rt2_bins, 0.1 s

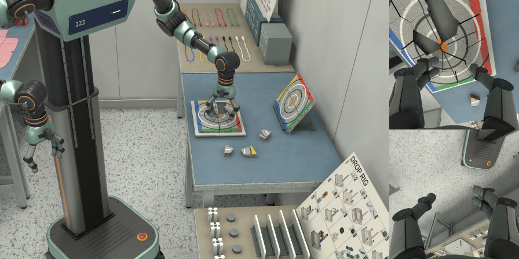R 236 -320 164, 0 2 -100, -19 98 2, 70, tips 0 -44 146, 12 43 147, -12 43 147. L 340 393 55, -2 -1 -100, 92 39 -2, 58, tips 0 38 145, 12 -36 146, -12 -37 147. Base. Camera 1314 -834 1111, -54 60 -59, 72 69 4

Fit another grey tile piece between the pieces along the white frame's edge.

0 128 128 128 128 128 128 112 128 128 128 128 128 128 128 128 128 130 127 128 128 128 137 136 128 129 128 128 128 128 128 128 128 128 128 128
